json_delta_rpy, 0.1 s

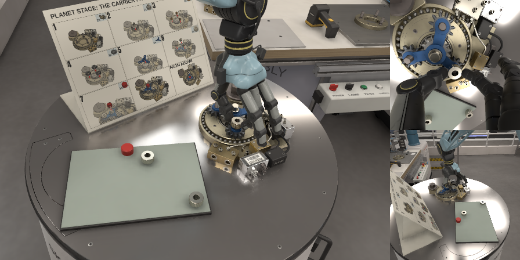R 695 497 75, 12 -13 -98, 64 -75 17, 27, tips 0 -26 175, 30 94 177, 0 24 178, -30 94 176. Base. Camera 508 -99 584, 10 73 -67, 99 -8 7

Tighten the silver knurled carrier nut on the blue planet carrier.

{"arm": {"position": {"x": 0.4, "y": -0.4, "z": 0.7}, "rotation": {"roll": -0.2, "pitch": 0.2, "yaw": 6.1}, "grip": 0.17, "thumb": {"thumb_x": 0.0, "thumb_y": -1.0, "thumb_z": 0.3}}}
